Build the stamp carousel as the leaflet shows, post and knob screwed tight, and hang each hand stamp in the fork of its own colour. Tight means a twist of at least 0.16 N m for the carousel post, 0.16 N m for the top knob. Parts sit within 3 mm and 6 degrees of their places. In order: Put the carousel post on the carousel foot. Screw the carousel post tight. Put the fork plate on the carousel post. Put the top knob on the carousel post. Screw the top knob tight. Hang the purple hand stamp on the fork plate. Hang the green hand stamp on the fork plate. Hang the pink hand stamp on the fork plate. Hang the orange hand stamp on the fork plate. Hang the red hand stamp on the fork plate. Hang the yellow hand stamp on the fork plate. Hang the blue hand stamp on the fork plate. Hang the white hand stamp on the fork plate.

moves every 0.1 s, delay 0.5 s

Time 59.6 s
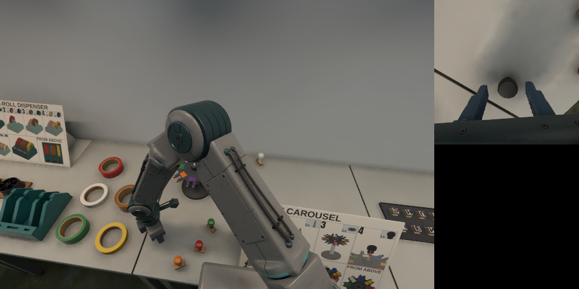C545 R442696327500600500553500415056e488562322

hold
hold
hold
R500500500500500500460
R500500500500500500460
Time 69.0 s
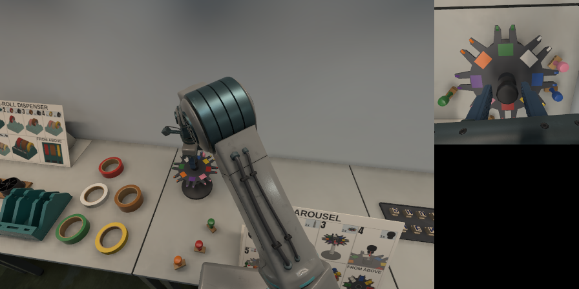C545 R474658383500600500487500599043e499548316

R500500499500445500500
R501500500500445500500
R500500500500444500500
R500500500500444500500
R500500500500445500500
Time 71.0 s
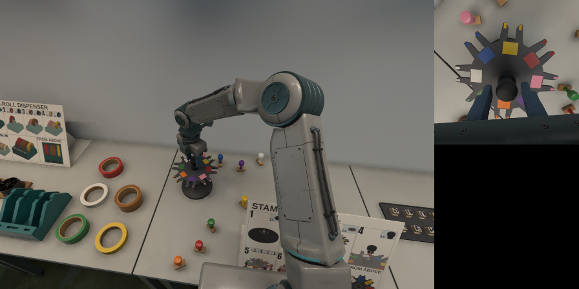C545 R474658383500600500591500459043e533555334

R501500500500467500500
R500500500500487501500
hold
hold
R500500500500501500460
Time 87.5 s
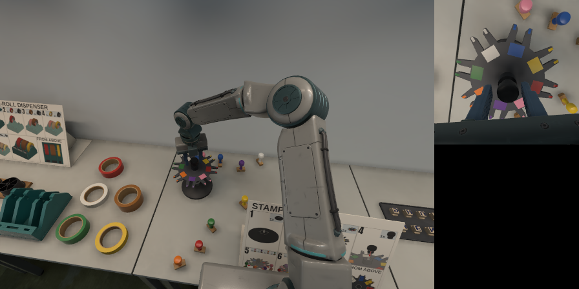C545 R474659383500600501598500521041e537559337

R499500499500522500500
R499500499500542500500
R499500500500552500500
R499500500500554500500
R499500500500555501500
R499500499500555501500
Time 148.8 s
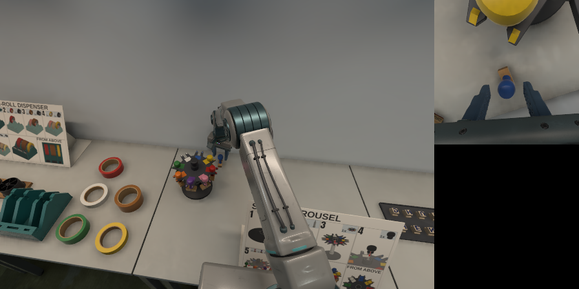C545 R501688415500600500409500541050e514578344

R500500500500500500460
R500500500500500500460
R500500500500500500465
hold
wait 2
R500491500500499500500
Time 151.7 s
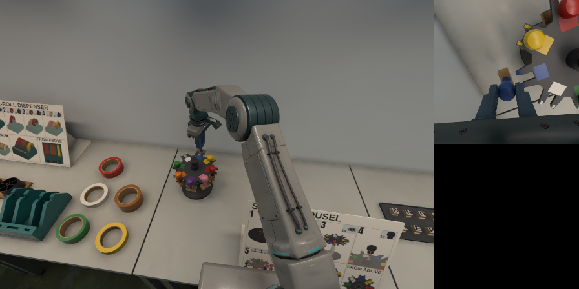C545 R479663412500600499455500411025e515569340

R497500482
R497502484
R498503487
R499504491
R499505495
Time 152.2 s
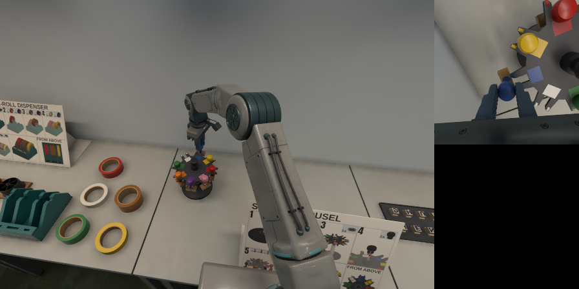C545 R478663407500600499456500410025e516565338

R500505498
R500503500
hold
R500500500
hold
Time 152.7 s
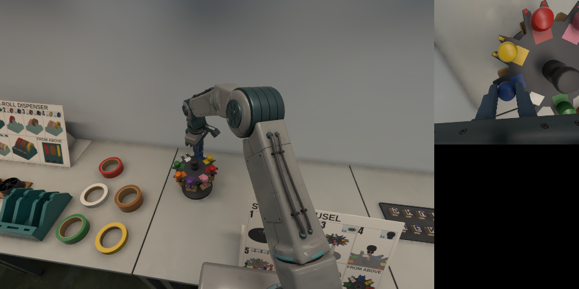C545 R477665401500600499456500410025e515562336

hold
R500500500500500500515
hold
hold
hold
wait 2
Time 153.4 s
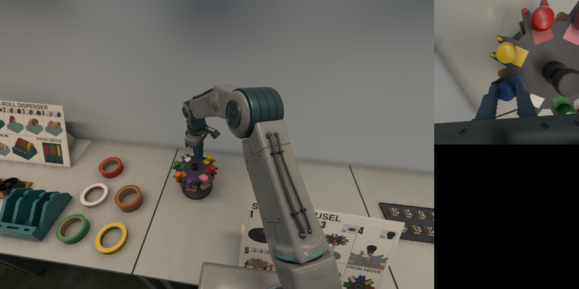C545 R477666401500600499456500410039e515562336

R501491500
R501482500500501500500
R505478502501503500500
R511482505501506501510
R525490510502512503500
R539499514502518504500
R547506515503522505500
R549511514504524505500
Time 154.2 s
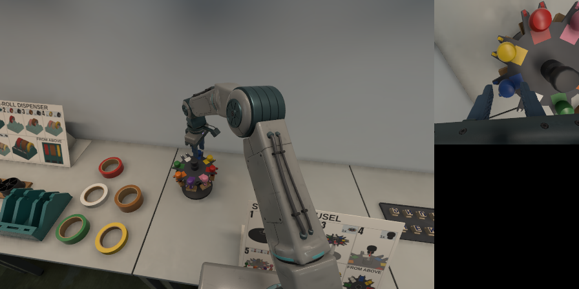C545 R477662401500600500455500411040e516559335

R550514512505525504500
R551515511506525504500
R551516510506526504500
R551517509506526503500
R551517509506525502500
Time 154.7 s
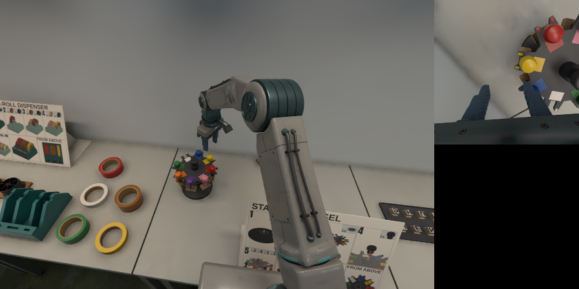C545 R495660407495600505431500427050e527556334

R551517509507524502500
R551517509507524501500
R550517509506522501500
R543517508505517500500
R535517505503512500500
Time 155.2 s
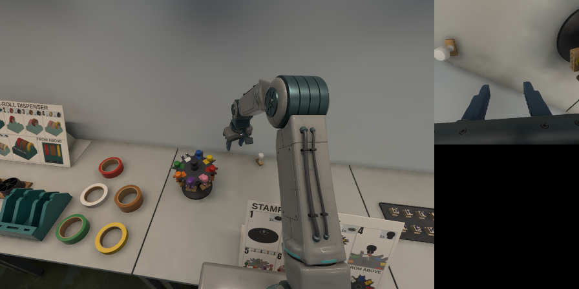C545 R521668413494598518406500466050e536555335

R521515503502507500500
R510512501
R502507500
hold
R500500500
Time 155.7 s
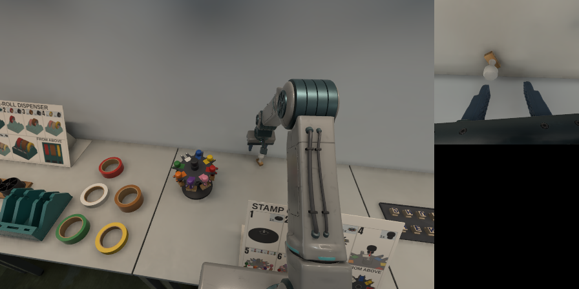C545 R546677417501596529400500503050e542560338

hold
hold
R500502500
R499504499
R499506499
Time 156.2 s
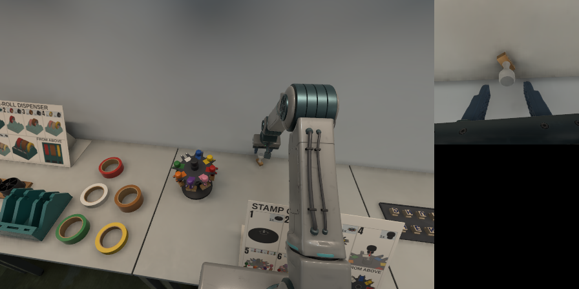C545 R550682418502595530400500507050e544562339

R499506499
R500506499
R500506499
R500506499
R499506499
R499506499
R500505500
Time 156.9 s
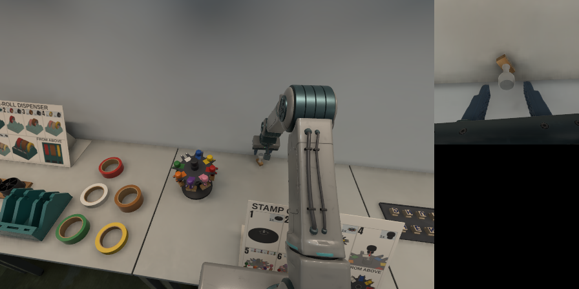C545 R550684417502595530400500507050e544563340

R500505500
hold
R500501500
hold
hold
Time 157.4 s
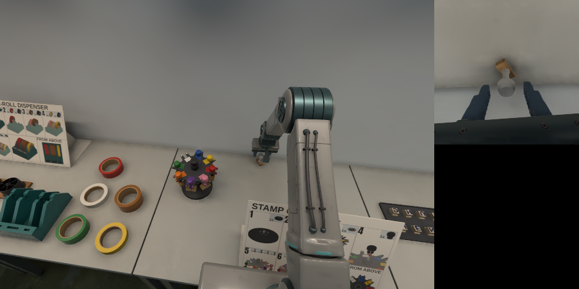C545 R550687417502595530400500507050e544565341

R500500500500500500460
R500500500500500500460
R500500500500500500467
hold
hold
hold
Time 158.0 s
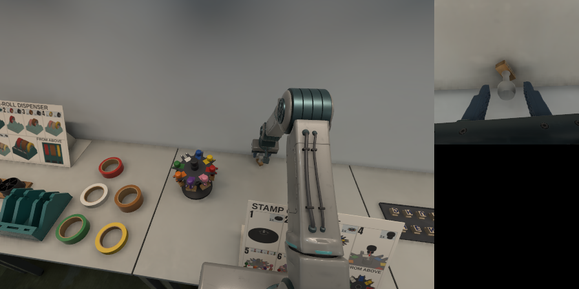C545 R550688417502595530400500507048e544566341

R500491500
R499482500
R491477500500495500500
R480479500500490500500
R466482500500482500500
R452485499500475500500
R446487498500470500500
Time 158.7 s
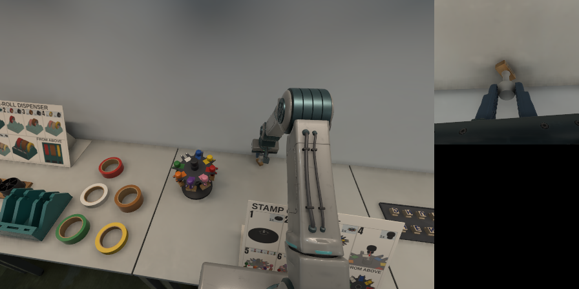C545 R550686417502595530400500507025e543563340

R444489497500468500500
R446489498500468500500
R446488498500467500500
R446487498500467500500
R446487499500467501500
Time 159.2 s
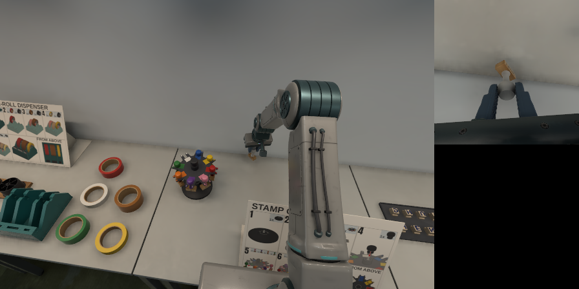C545 R533676417493595530403500477025e543558337

R447487499500467501500
R447487499500467500500
R447488498500467500500
R447489496500467500500
R448491492500468501500
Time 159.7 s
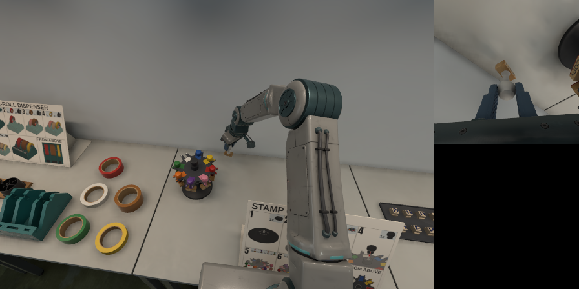C545 R505670416478595521432501426025e542561339

R448493488500471501500
R455498485500479500500
R464501483500487500500
R477502486500494500500
R487501490
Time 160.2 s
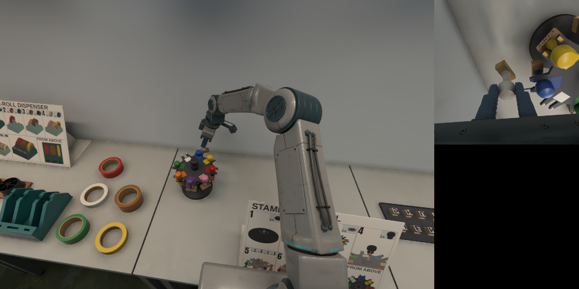C545 R477664414470595504487500401025e535571344

R494501495
hold
hold
hold
hold
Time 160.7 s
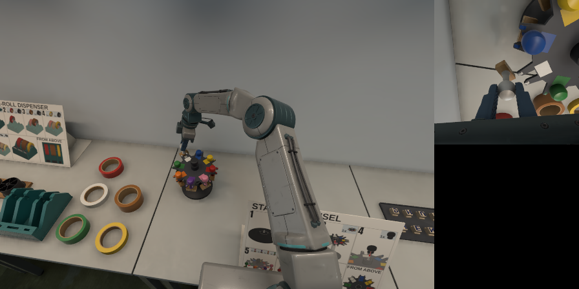C545 R457663407470595495515500401025e526575345

R504500495
R508500490
R511499486
R510500485
R509501487
R508503489
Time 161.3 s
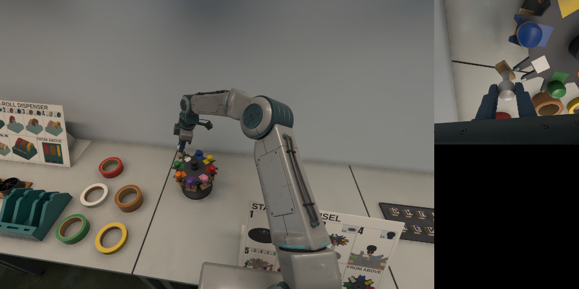C545 R457663406470595495515500401025e526574345

R505504493
R503505495
R502505498
R501503500
hold
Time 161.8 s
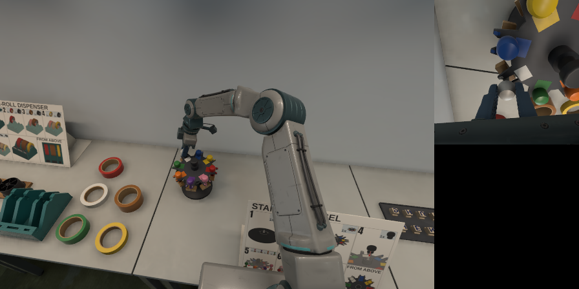C545 R462664399470595496515500401025e531568342

hold
hold
R500501500500500500514
hold
hold
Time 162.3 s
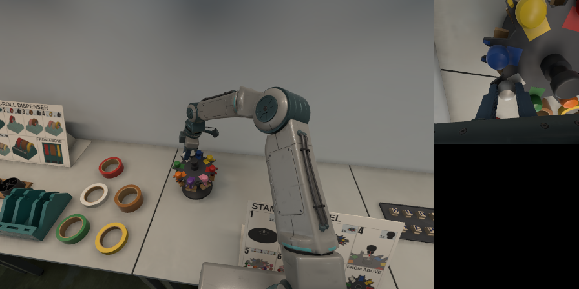C545 R463666398470595495515500401025e532568342

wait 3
R500490500
R501480499500502499500
R504470495501507497500
R507467490501513494540
R513466482500521491540
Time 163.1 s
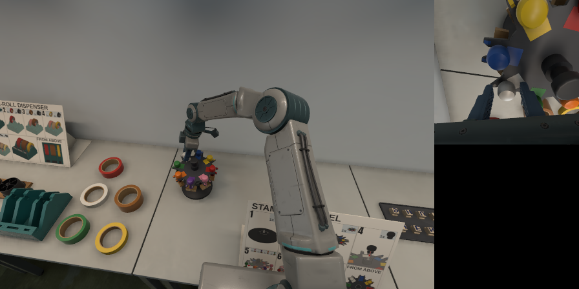C545 R463666398470595495515500401039e532568343

R518469474498528488540
R521470470497532487535
R521470469496531487500
R520472470496527489500
R517475472496521492500
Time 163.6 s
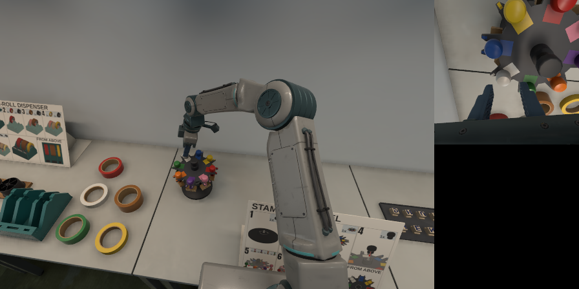C545 R465654395475597500501500400060e529554333

R512481480497513495500
R508488488
R504495494499501499500
hold
hold
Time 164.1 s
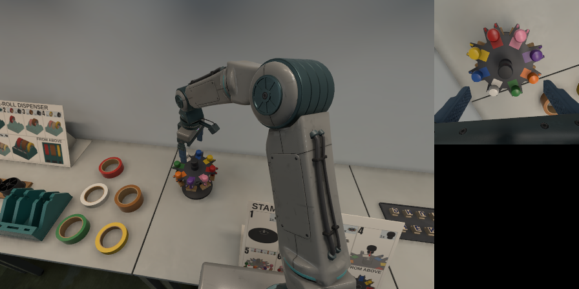C545 R476637378498600502448500414110e524537315

hold
hold
hold
hold
hold
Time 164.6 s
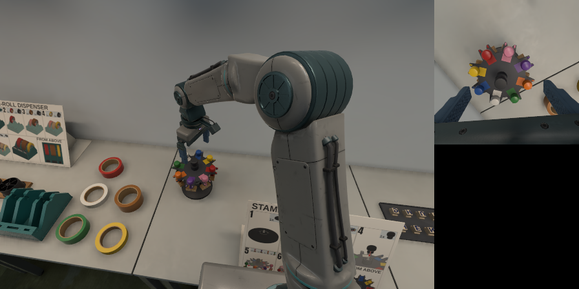C545 R478634375500600500444500417110e524535311

hold
hold
hold
hold
hold
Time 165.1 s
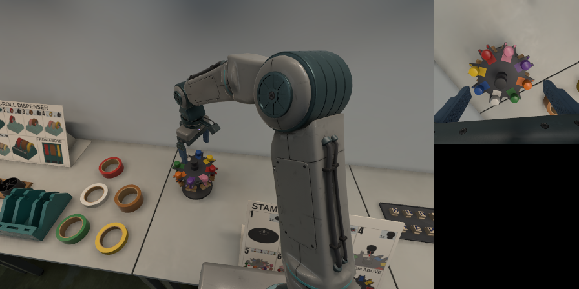C545 R478634375500600500444500417110e524535311

hold
hold
hold
hold
hold
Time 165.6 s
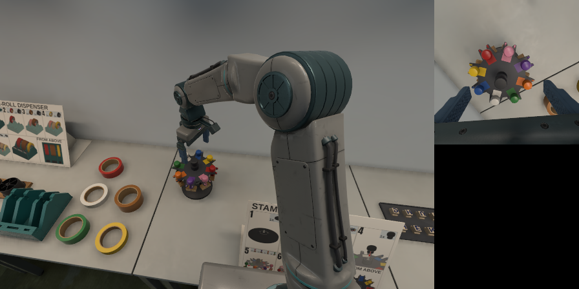C545 R478634375500600500444500417110e524535311

done
